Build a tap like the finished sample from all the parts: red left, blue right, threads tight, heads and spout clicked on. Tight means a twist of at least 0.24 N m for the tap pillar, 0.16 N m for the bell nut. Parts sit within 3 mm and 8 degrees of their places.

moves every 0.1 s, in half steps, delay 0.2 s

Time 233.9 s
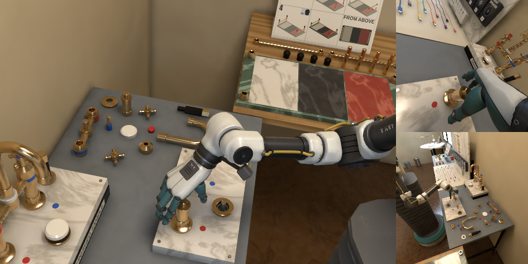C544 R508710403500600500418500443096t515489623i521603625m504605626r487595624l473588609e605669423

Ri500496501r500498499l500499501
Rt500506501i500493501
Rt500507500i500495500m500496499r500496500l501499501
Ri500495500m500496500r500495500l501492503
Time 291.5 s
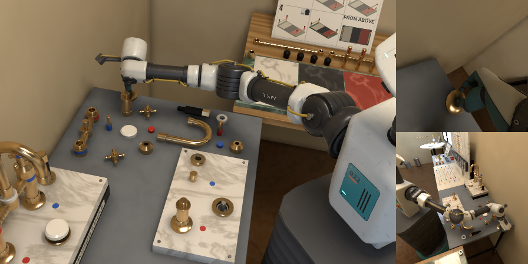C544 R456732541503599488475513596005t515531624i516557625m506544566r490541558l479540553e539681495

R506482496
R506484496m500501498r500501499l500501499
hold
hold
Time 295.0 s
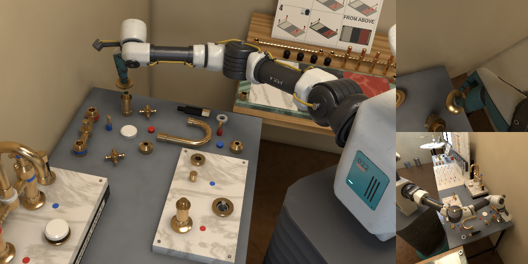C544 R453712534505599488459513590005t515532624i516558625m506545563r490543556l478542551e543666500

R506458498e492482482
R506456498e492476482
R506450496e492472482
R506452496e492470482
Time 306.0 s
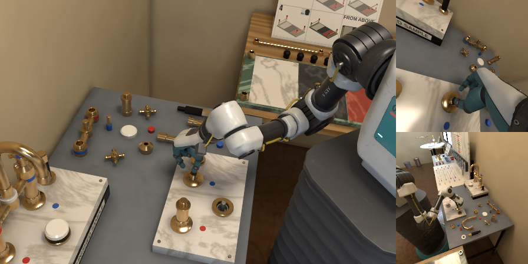C544 R509717443509599495412510547012t515527625i516562626m506545563r490543556l478542551e594688473

R500450498m500499507r500499506e498452504
R500458498t500501500i499501500l500499502e500454502
R500472498m500501504r500500504l500500502e506460498
Rr500500502
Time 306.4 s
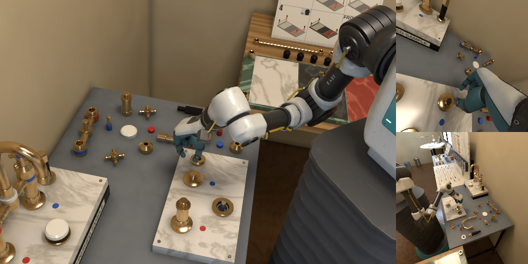C544 R509705443508600495412510547010t515528625i515564626m506543569r490541560l479540556e594678473

Rm500500502r500500502
Rm500500502l500500502
hold
Rr500499501
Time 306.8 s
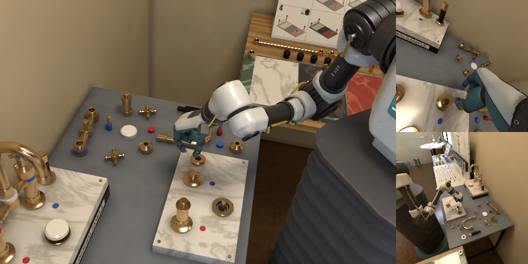C544 R509701443508600495412510547011t515529624i515565626m506543572r490541564l478539557e595673472

Rl501500501
R492496500
R484498506
R464500516502502502500
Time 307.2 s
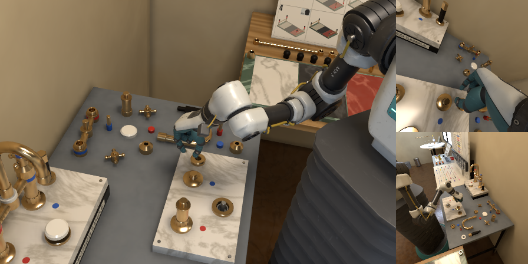C544 R509702443508600495412510547011t515529624i515565626m507543574r490540566l479539559e595674472

R446502524504502504500
R428502530504502504500
R418500536504502506500
R414498536504502506500
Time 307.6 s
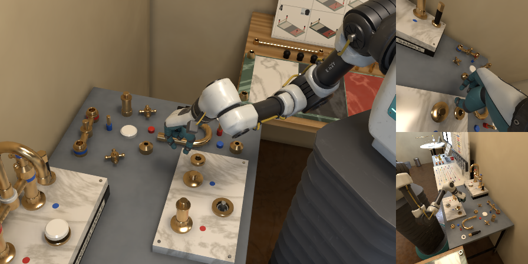C544 R503702446507600496413508548011t515529624i515565626m507543574r490540566l479539560e589671477

R414498536504502506500
R416498540502502506500
R420500546502502506500
R428502558504502506500
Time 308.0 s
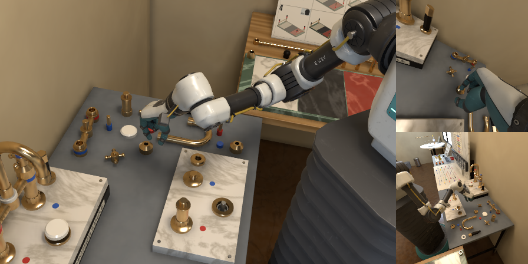C544 R484703455504600498413504550011t515529624i515565626m507543574r490540566l479539560e577667481

R438506566
R452504576
R460502582
R466502586
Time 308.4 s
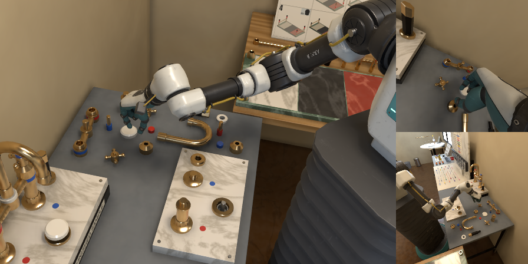C544 R471704465501600500414501550011t515529624i515565626m507543574r490540566l479539560e568662484

R468504586
R470504586
R470502586
R478502588
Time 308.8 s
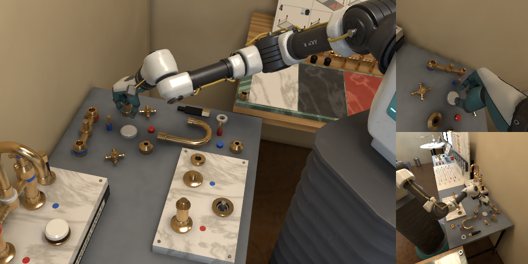C544 R463706485501600500414501550011t515529624i515565626m507543574r490540566l479539560e564652492

R488504590
R500502584
R506498576
R506496556
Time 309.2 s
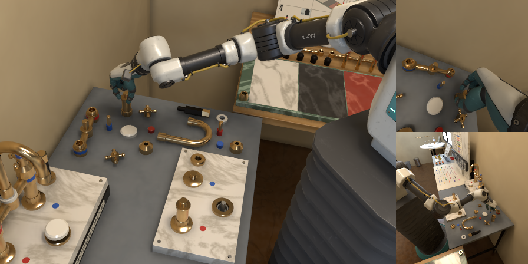C544 R459707502501600500414501550011t515529624i515565626m507543574r490540566l479539560e561646496

R504498538
R502498518
R502496504
hold
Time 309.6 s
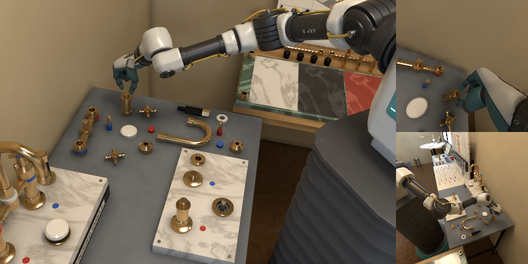C544 R459708513501600500414501550011t515529624i515565626m507543574r490540566l479539560e561641500

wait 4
R504496498
hold
hold
hold
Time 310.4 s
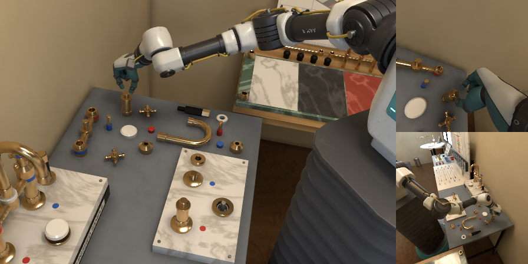C544 R460708513501600500414501550011t515529624i515565626m507543574r490540566l479539560e561640500

Rt500499500i500501500m500500501
Rt500492502i500511502m499502508
Rt500478502i502524502m498511532
Rt500467500i505532500m497537547
Rt500467497i505527497m499557541
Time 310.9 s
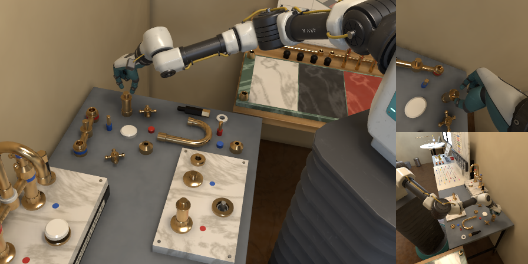C544 R460708514501600500414501550018t515525625i515571627m506544579r490540566l479539560e561640500

Ri506518496m501545521
Ri505508498m503528503
Rm502513499
hold
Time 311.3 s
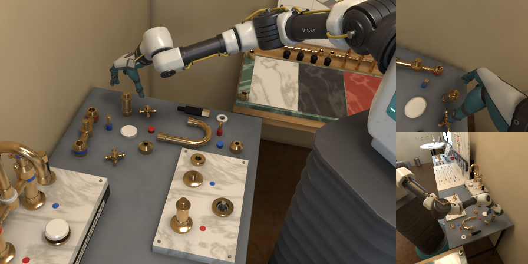C544 R460708514501600500414501550094t515490624i521600626m505596626r490540566l479539560e561640500

R502498498t500510501i500490500m500488500
R500502498t500513501i500488501m500488500
R498512498t500515501i500488500m500488500
R498522498t500512500i500490500m500488500
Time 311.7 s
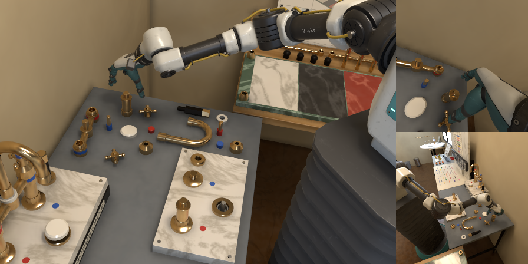C544 R460708514501600500414501550096t515490624i524602625m506603625r490540566l479539560e561640500

R500532498t500512500i500489500m500488500
R500540498t500502500i500499500m500499500
R500542498t500507500i500498500m500499500r500500499l500500499
R500540496t500499500m500499500r499500500l500499500
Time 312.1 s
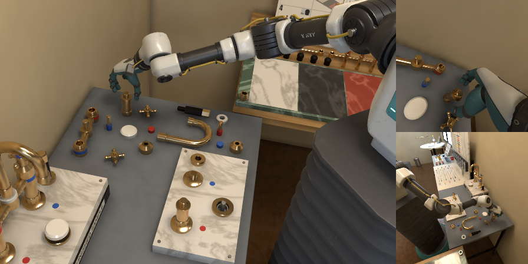C544 R459713514501600500414501550060t515509624i523584626m506583625r490540566l479539560e560645496

R502530498t500505500i500496500m500494500r500500499l500500499
R502520498t500509499i500494499m500493499r500500497l500500498
R502508500t500501500i500501500m500499500r500500501l500500501
Rt500505500i500497500m500497500r500500501l500500501
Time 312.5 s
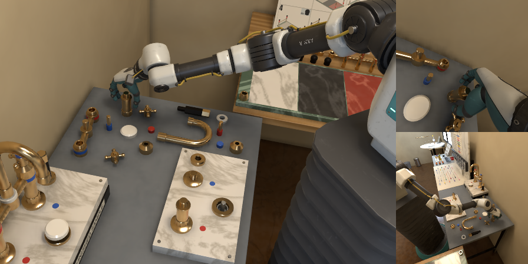C544 R459721514501600500414501550056t515511625i523583626m506582625r490540565l479539559e558651490

Rt500497500i500499500m500501500
R502496498
hold
hold
